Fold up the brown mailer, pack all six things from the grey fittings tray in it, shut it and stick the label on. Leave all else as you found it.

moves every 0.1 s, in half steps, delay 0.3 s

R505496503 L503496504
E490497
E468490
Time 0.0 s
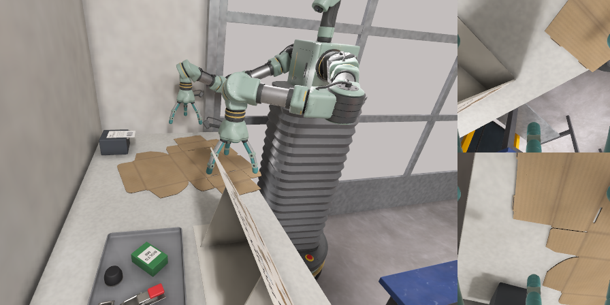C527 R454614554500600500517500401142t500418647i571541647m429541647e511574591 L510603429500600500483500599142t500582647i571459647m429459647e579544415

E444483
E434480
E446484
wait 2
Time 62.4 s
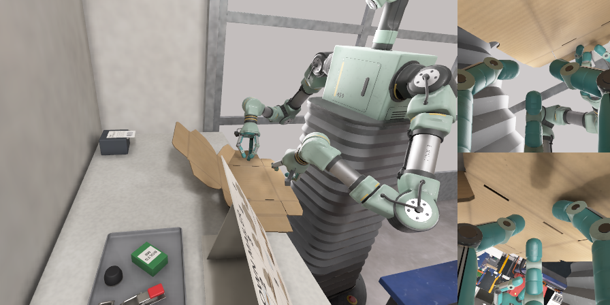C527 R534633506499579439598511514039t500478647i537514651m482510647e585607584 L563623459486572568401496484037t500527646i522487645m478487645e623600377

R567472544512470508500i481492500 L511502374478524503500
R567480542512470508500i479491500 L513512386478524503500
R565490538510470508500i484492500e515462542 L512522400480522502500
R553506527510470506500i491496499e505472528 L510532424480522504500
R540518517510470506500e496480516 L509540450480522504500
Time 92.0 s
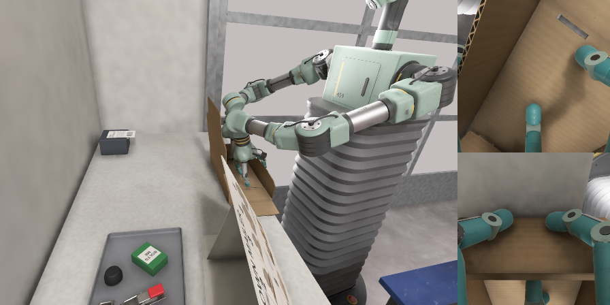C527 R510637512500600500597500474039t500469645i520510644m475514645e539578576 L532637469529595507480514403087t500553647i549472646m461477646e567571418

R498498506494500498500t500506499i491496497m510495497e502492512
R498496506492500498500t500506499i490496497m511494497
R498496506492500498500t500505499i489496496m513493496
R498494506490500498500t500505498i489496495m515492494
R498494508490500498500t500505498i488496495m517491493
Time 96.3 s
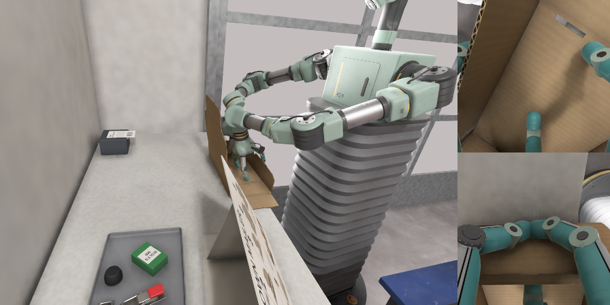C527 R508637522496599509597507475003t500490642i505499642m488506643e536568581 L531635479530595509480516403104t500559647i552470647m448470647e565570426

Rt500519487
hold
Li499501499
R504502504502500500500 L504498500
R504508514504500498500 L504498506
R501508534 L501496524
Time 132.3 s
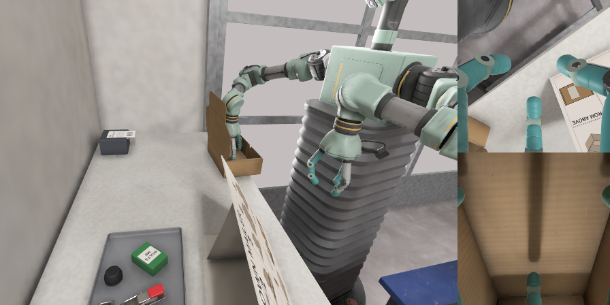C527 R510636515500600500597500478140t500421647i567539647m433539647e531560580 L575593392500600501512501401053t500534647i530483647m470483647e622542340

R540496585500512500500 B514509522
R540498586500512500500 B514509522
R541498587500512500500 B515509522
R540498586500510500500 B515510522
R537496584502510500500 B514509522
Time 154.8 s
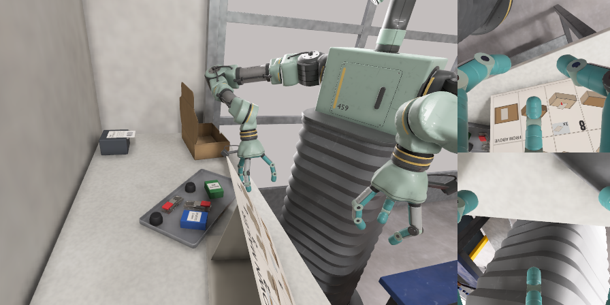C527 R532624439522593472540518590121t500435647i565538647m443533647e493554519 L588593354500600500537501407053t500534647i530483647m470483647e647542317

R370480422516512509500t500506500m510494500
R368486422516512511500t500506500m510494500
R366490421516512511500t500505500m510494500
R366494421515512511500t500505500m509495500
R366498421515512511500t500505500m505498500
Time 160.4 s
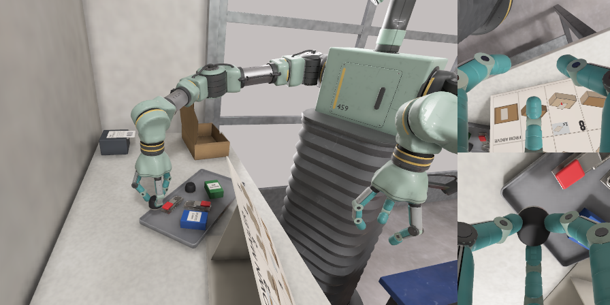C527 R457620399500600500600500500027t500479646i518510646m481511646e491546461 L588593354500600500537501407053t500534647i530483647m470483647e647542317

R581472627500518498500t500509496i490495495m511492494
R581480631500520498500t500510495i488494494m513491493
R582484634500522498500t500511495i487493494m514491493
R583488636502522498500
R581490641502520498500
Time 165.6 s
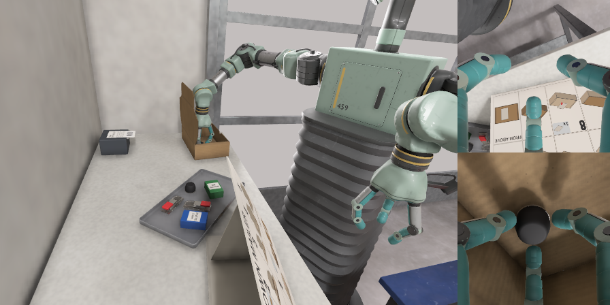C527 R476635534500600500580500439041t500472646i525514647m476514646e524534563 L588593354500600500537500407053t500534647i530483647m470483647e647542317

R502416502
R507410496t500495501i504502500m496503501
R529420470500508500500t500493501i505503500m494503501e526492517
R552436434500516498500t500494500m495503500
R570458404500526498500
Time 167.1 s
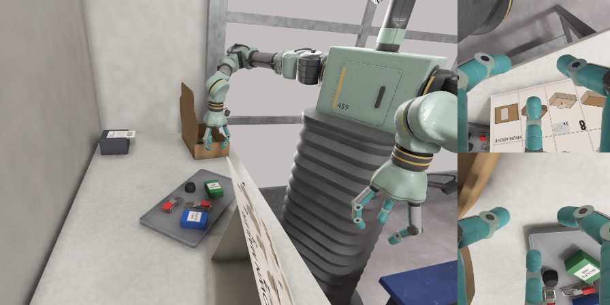C527 R493616487500600501546500411054t500465646i530517647m470517646e513535554 L588593354500600500537500407053t500534647i530483647m470483647e647542317

R453504367500542500500
R452504381500542500500
R457508397500540500500
R465514417498530500500
R474520440498518500500
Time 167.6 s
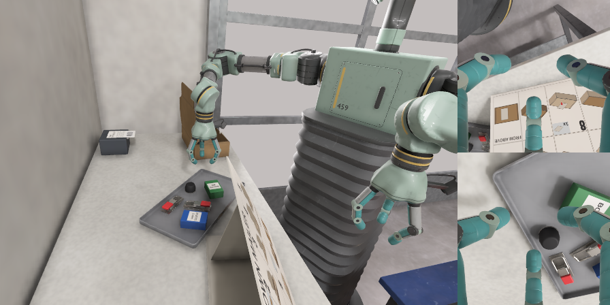C527 R484617458500600500517500401054t500465646i530517647m470517646e495540528 L588593354500600500537500407053t500534647i530483647m470483647e647542317

R485516464
hold
hold
hold
hold
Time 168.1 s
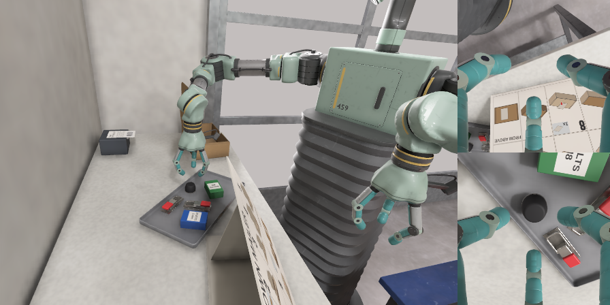C527 R477621443501600500500500400054t500465646i530517647m470517646e489543511 L588593354500600500537500407053t500534647i530483647m470483647e647542317

hold
R500520500500502502500
R500544500
R500564500
R500570500
R500562500
R502550500
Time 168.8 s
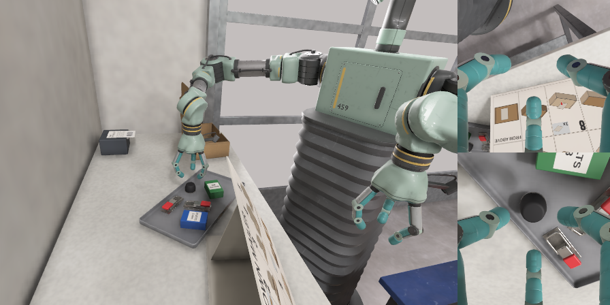C527 R477624443500600500499500400054t500465646i530517647m470517646e489545510 L588593354500600500537501407053t500534647i530483647m470483647e647542317

R502530500
hold
hold
Rt500504500i495498499m503498500
Rt500511500i489494499m510494500
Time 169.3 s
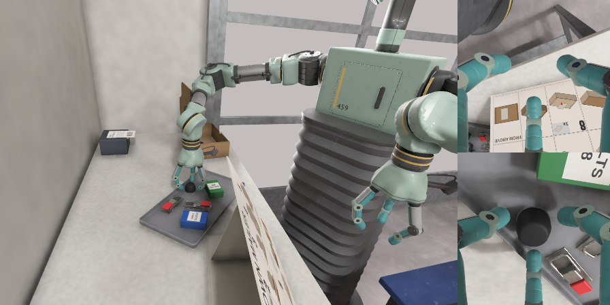C527 R477636443500600500499500400054t500465646i530517647m470517646e489551507 L588593354500600500537500407053t500534647i530483647m470483647e647542317

Rt500511500
Rt500511500i490494500m510494500
Rt500503500i499499500m502499500
Rt500503498i496498498m505497497
Rt500506496i492495495m509495495
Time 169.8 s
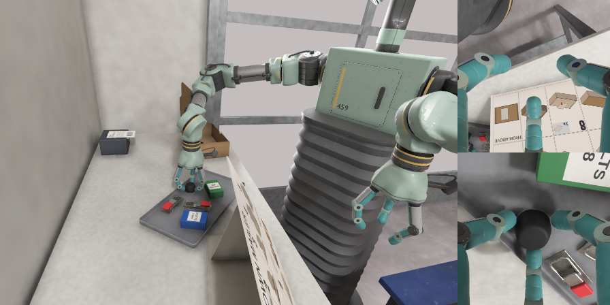C527 R477637443500600500499500400037t500474646i522513646m477513647e489552507 L588593354500600500537500407053t500534647i530483647m470483647e647542317

Rt500508496i489494494m511493494
R502496502i490494495
R502486502i491495496m510494496
R502472502
R502452500
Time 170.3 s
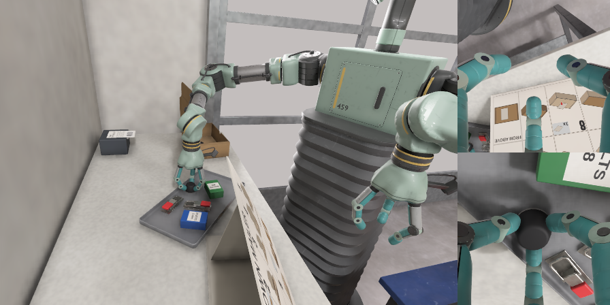C527 R477637443500600500499500400030t500477645i519511645m480512646e489552507 L588593354500600500537500407053t500534647i530483647m470483647e647542317

R502436500m509495496
R502426502
R502424502
R502444502
hold
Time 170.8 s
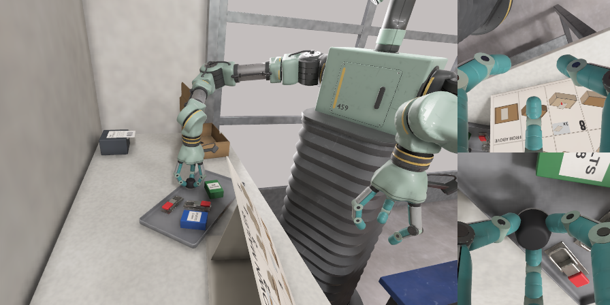C527 R477631443500600500499500400030t500477645i519511645m480511646e489549509 L588593354500600500537500407053t500534647i530483647m470483647e647542317

R502486502
hold
hold
hold
R518476531e505484525
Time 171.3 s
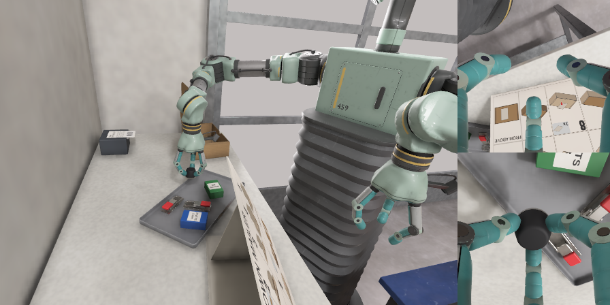C527 R477621443500600500499500400030t500477645i519511645m480511646e489544510 L588593354500600500537500407053t500534647i530483647m470483647e647542317

R533456565500502500500e514470560
R549450600500504500500
R559460619500504500500
R561472629500504500500
R557480633502506500500m510494495
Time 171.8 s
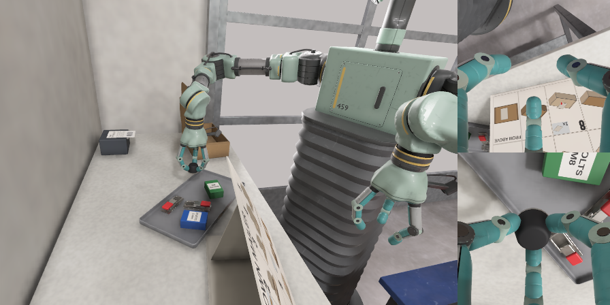C527 R479617448500600500499500400030t500477645i519511645m480511646e490542514 L587593354500600500537501407053t500534647i530483647m470483647e647542317

R554486636502506500500i492495497m509494496
R550490639502506500500
R543490644
R536492648500504500500
R524492650500506500500e613478608
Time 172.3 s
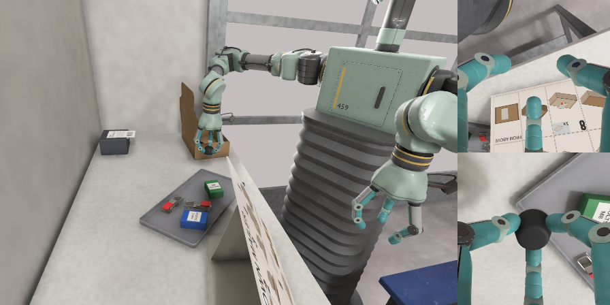C527 R491613475499600500495500400030t500477645i519511645m480511646e501538539 L588593354500600500537500407053t500534647i530483647m470483647e647542317

R512494649500506500500e616480591
R499494645502506498500e612482579
R490496643502506498500
R481496637
R473498632500504500500
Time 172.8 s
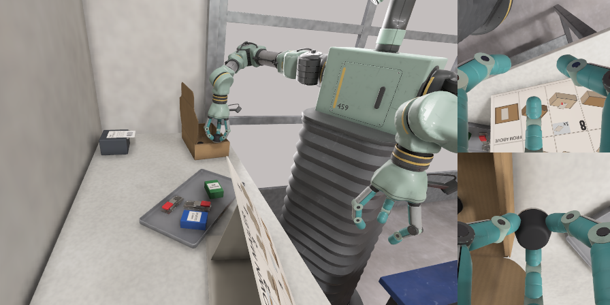C527 R496612505499600500491500400030t500477645i519511646m480511646e524532563 L588593354500600500537500407053t500534647i530483647m470483647e647542317

R468500623500506502500
R466504615
R469512600e520500508
R474520583e507508503
R482536555
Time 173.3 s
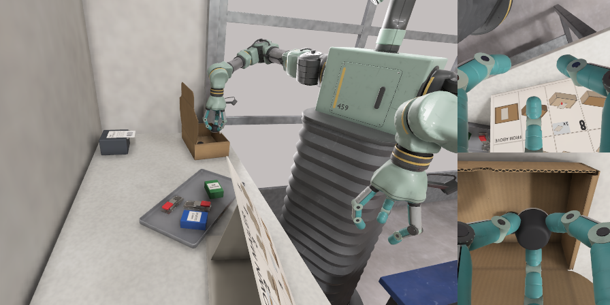C527 R491612532500600500488500401030t500477645i519511646m480511646e542529573 L588593354500600500537500407053t500534647i530483647m470483647e647542317

R492554530
R498568511
R502574502t500509497i490494495m510493495
R504576499t500510496i488493494m512493494
R504572499t500511495i486492493m514492493
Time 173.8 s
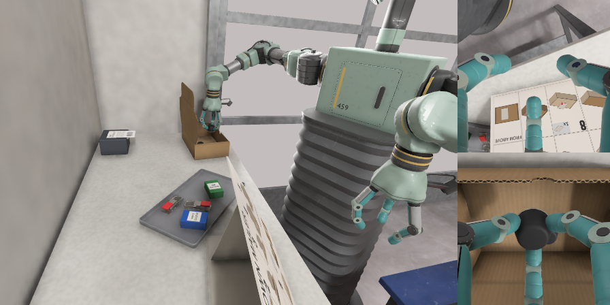C527 R487619545500600500487500401030t500477645i519511646m480511646e544530574 L588593354500600500537500407053t500534647i530483647m470483647e647542317

R502558500t500511496e475522487
R502542500t500508497i490494495m510494495e477520488
R502522500t500503499i497498499m503498499e489512494
Rt500499500i501500500m499500500
Rt500498500i502501500m498501500
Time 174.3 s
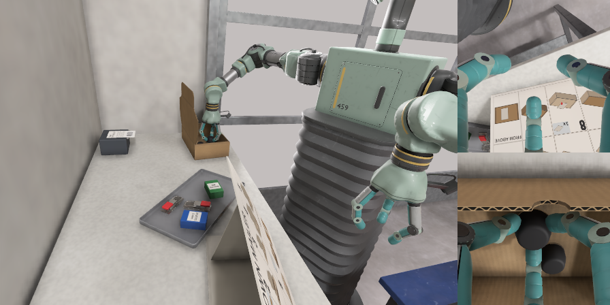C527 R487634545500600500487500401029t500477645i519511645m480511645e538534571 L587593354500600500537500407053t500534647i530483647m470483647e647542317

Rt500497500i503502500m497501500
Rt500496500i503502500m497502500
Rt500494500i506504500m495503500
Ri506503501m495503501
Rt500496501i505503501
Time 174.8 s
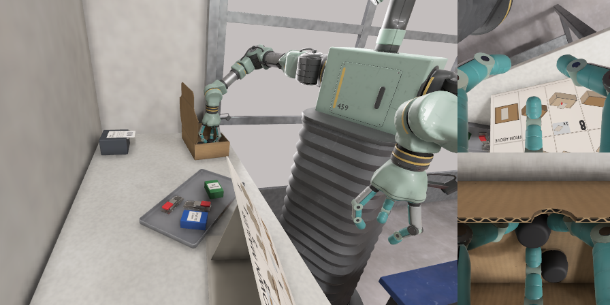C527 R487637545500600500487500401035t500474646i521512646m478512646e537535571 L588593354500600500537500407053t500534647i530483647m470483647e647542317

Rm498502501
Rm499501500
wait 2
R504466501
R504434501
R502406502
R505400493t500496500i504502500m496502500
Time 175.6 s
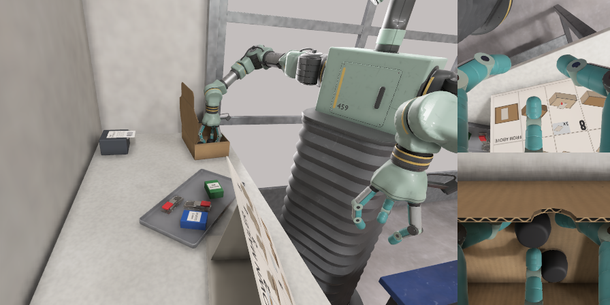C527 R487637545500600500487500401049t500467647i528516647m472516646e537535571 L588593354500600500537500407053t500534647i530483647m470483647e647542317

R511414463500490500500t500488500i511506500m489506500e513480505
R518434425500478500500t500488500e495490497
R523458389500462500500
R527476370500450500500
R529486360500442500500
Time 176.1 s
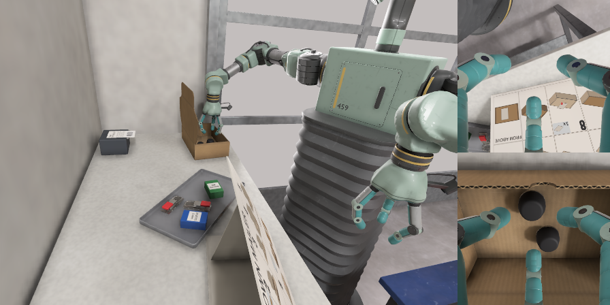C527 R487621544500600500488500401057t500463647i531518647m469518647e543530573 L588593354500600500537500407053t500534647i530483647m470483647e647542317

R528490356500438498500
R527494352500438498500
R527494350500436498500
R526496346500436500500
R526498346500436500500
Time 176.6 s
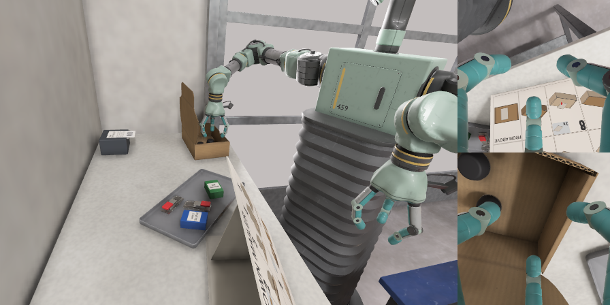C527 R491616519500600501521501402073t500455647i539522647m461522646e533530569 L587593354500600500537500407053t500534647i530483647m470483647e647542317

R524498344498438500500
R522498347498438500500e394530381
R521498349498438500500e402526369
R518498356500436500500
R515502362500436500500
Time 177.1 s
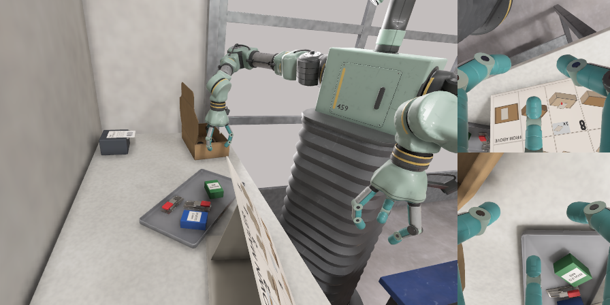C527 R495616488500600501562501421073t500455647i539522647m461522646e512536552 L587593354500600500537500407053t500534647i530483647m470483647e647542317

R515504371500436500500
R513506383500438500500
R512510396500440500500
R510516418498456500500
R506520440
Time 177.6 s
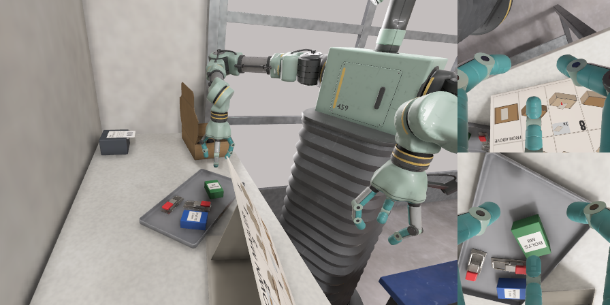C527 R498616458500600501590500456073t500455647i539522647m461522646e494541526 L588593354500600500537500407053t500534647i530483647m470483647e647542317

R505516466
R503508483
hold
hold
R502498502500500500500
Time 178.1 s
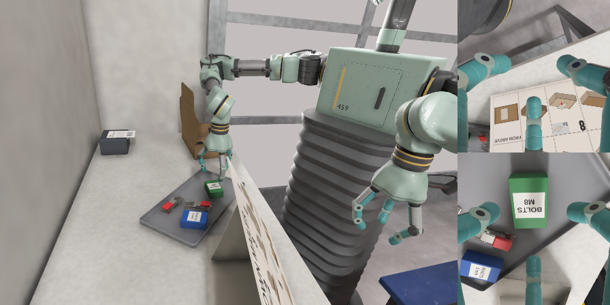C527 R499620442500600500598500482073t500455647i539522647m461522646e488544509 L588593354500600500537501407053t500534647i530483647m470483647e647542317

hold
R502510502
R500532502500498500500
R498554502500496500500
R498568502
R498566502
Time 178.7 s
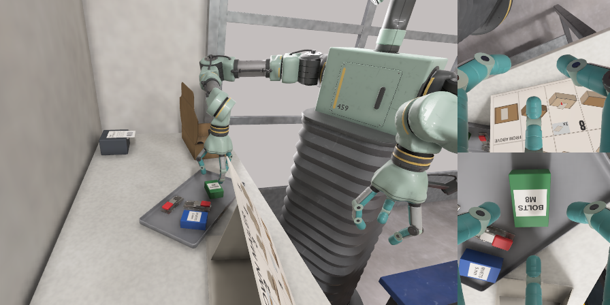C527 R499621441500600500598500483073t500455647i539522647m461522646e488544508 L588593354500600500537501407053t500534647i530483647m470483647e647542317

R500556502
R500540502
hold
hold
hold
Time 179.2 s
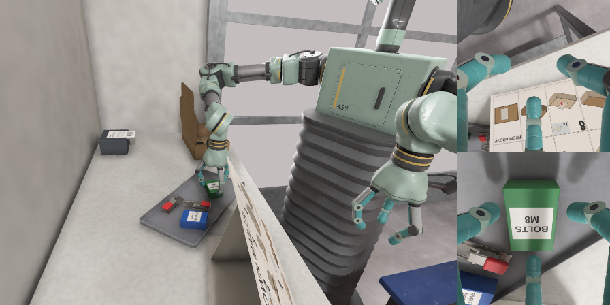C527 R499634441500600500599500484073t500455647i539522647m461522646e489551507 L588593354500600500537501407053t500534647i530483647m470483647e647542317

Rt500509500i493496500m507496500
Rt500512500i490494500m510494500
Rt500512500i489494500m510494500
Rt500502500m507496500
Rt500504498i495497498m505497498
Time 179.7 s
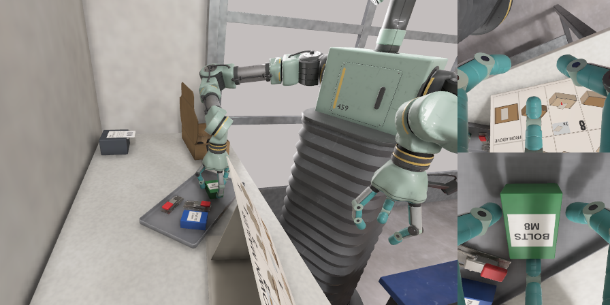C527 R498636441500600500599500484067t500459647i536521647m464521647e489552506 L588593354500600500537501407053t500534647i530483647m470483647e647542317

Rt500510497i489494496m512493496
Rt500514495i485491494m516491494
hold
R502490502
R502480502
R502462500t500512497m514491495
R502444500
R502428500e494462501
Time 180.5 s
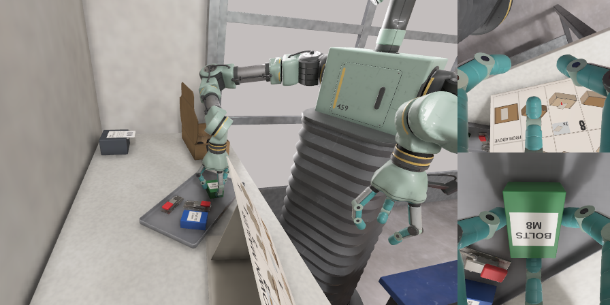C527 R498636441500600500599500484054t500465646i530518646m470518646e489552506 L588593354500600500537501407053t500534647i530483647m470483647e647542317

R502420500e494456501
R502430502
R502454502
hold
Ri487490495
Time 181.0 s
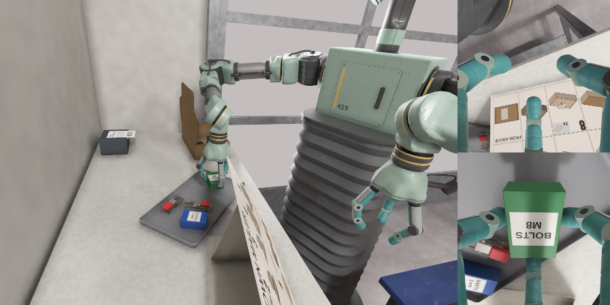C527 R498626441500600500599500484054t500465646i530518646m470517646e489547508 L588593354500600500537500407053t500534647i530483647m470483647e647542317

hold
hold
R506472540
R510452580
R512446622
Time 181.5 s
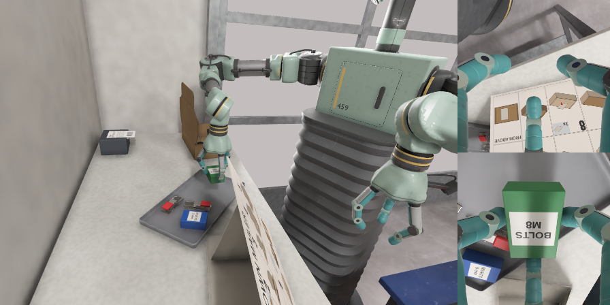C527 R498620441500600500599500484054t500465646i530517646m470517646e488544509 L588593354500600500537500407053t500534647i530483647m470483647e647542317

R512458642500498500500
R509472655
R503480658
R497486660
R490488661
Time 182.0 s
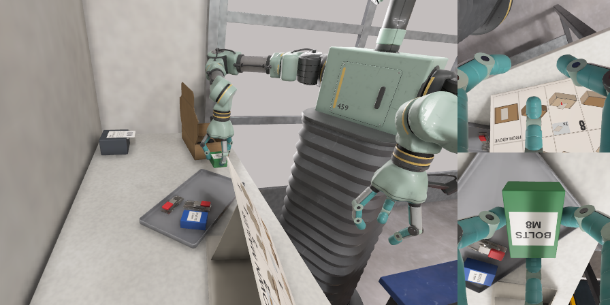C527 R500613460500600500599500485054t500465646i530517646m470517646e494539525 L588593354500600500537501407053t500534647i530483647m470483647e647542317

R481490661502498500500
R471492661e620482609
R463492660e612486590
R454494656e602490571
R447492651500498502500e584490551
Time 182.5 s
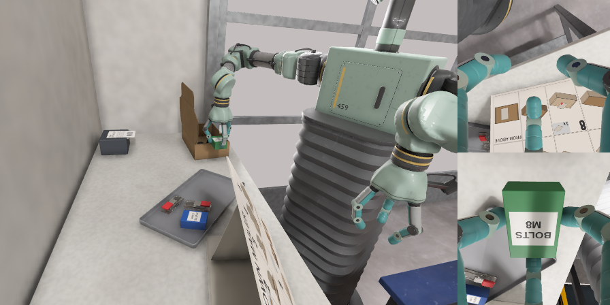C527 R498611492500600500599500486054t500465646i530517646m470517646e515535556 L588593354500600500537501407053t500534647i530483647m470483647e647542317

R442494646
R438496639
R435498631
R437500623e511498506
R439502614
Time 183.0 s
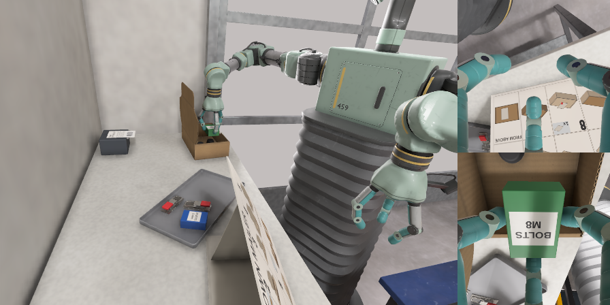C527 R488611524500600500599500486054t500465646i530517646m470517646e536532570 L588593354500600500537500407053t500534647i530483647m470483647e647542317

R445510601
R452518585i487489494m513491495
R468536555
R486552529
R498566509
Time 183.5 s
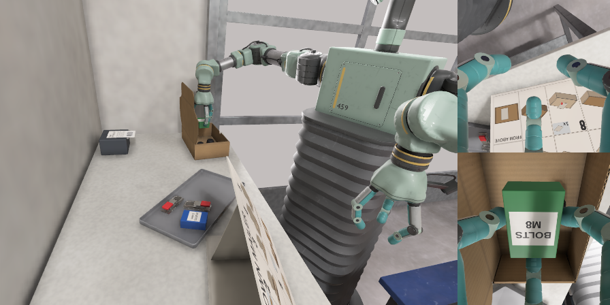C527 R475613548500600500599500487054t500465646i530517646m470517646e538531571 L588593354500600500537500407053t500534647i530483647m470483647e647542317

R502572502e475524487 Le496500501
R504574501
R504570499
R502558502
R502542500t500510497i490493497m509493497
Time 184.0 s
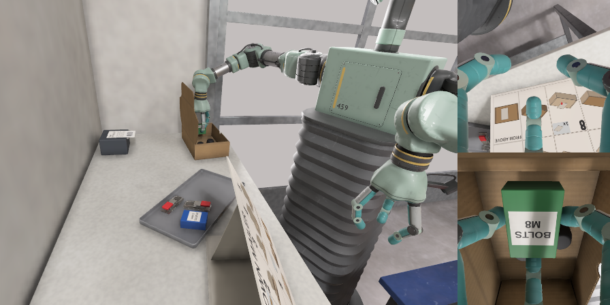C527 R472625553500600500599500487054t500464647i531516646m470517646e534533569 L588593354500600500537500407053t500534647i530483647m470483647e647542317

Rt500503499i497498499m503498499
R504508499t500499500i501500500m499500500
R504498499t500498500i502501500m498501500
Rt500497500i502501500m497502500
Rt500496500i503502500m496502500
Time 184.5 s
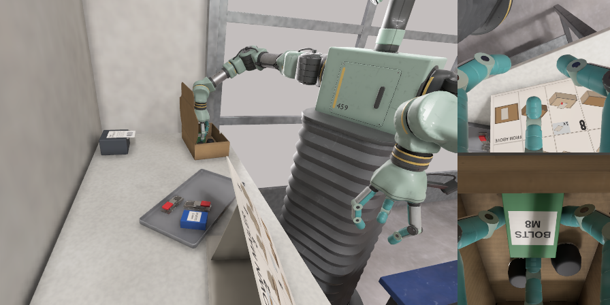C527 R472636553500600500599500487056t500463647i531517646m470517646e529536566 L587593354500600500537500407053t500534647i530483647m470483647e647542317

Rt500496500i504503500m496503500
Rm496502501
Rm497502501
hold
hold
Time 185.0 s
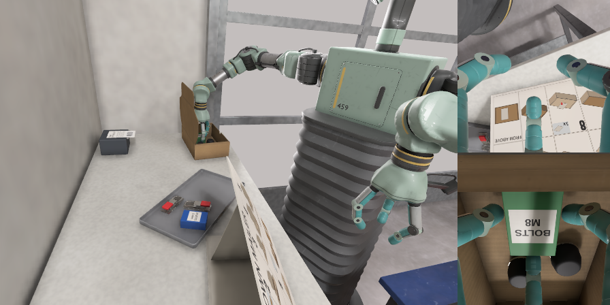C527 R472636553500600500599500487065t500458647i535520646m465520646e529536566 L588593354500600500537500407053t500534647i530483647m470483647e647542317

hold
R502466500i500501501
R502436500
R504410499
R507404494500498500500e535484520
R526418468500496500500
R548438435500494500500
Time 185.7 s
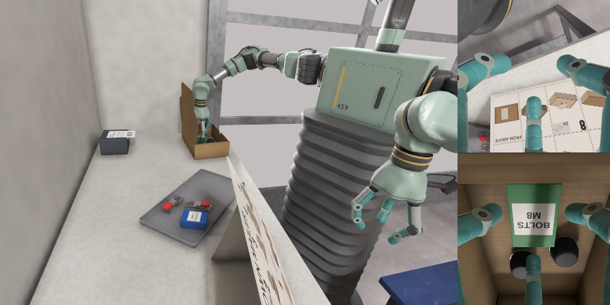C527 R472630553500600500599500487069t500458647i537521647m463521647e530536567 L587593354500600500537500407053t500534647i530483647m470483647e647542317

R567460407500486500500
R576474391500478500500e514494507
R578484382500472500500
R577490376500470498500
R574494373500468498500
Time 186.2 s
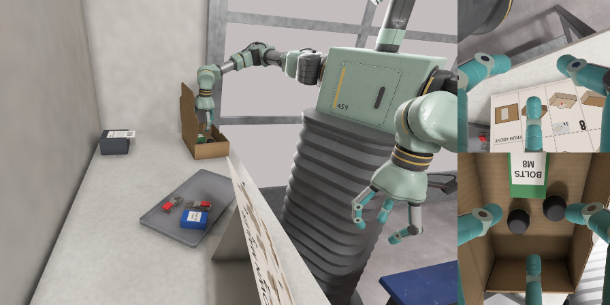C527 R479617543499600500600501492069t500458647i537522647m463521647e538532571 L588593354500600500537500407053t500534647i530483647m470483647e647542317

R571496367500468498500e450508475
R566496362498468500500
R561496357498468500500
R552496353498468500500
R543496349500470498500
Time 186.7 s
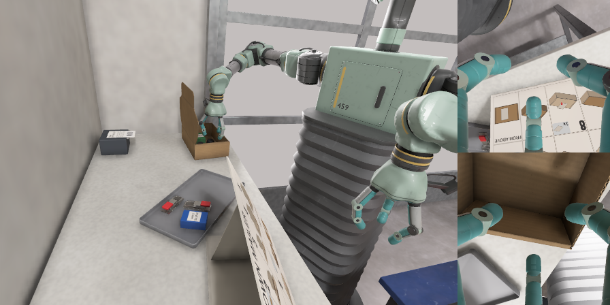C527 R493616517500600501599500513069t500458647i537522647m463521647e535531570 L588593354500600500537500407053t500534647i530483647m470483647e647542317

R532496345500470498500
R523496342500468498500
R515496342500468500500
R507496342498468500500e396516348
R497496344498468500500
